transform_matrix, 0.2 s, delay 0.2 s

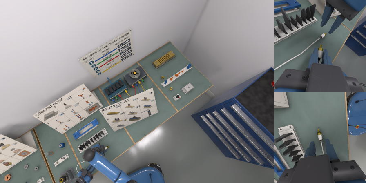R 605 56 74, 1 -8 -100, -99 -12 0, 32. L 539 153 65, 47 -67 -57, -73 -66 17, 16. Base. Camera 564 -276 1157, 32 -10 -94, -42 -91 -5
right matrix: 0.116 -0.993 0.008 0.605 -0.990 -0.116 -0.082 0.056 0.082 0.001 -0.997 0.074; gripper: 0.032
left matrix: 0.494 -0.731 0.470 0.539 -0.336 -0.660 -0.672 0.153 0.802 0.174 -0.571 0.065; gripper: 0.016
base: 0.000 0.000 0.000

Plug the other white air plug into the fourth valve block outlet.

right matrix: 0.116 -0.993 0.011 0.605 -0.989 -0.117 -0.087 0.056 0.088 -0.001 -0.996 0.070
left matrix: 0.506 -0.720 0.474 0.539 -0.328 -0.669 -0.667 0.153 0.798 0.182 -0.575 0.065; gripper: 0.000
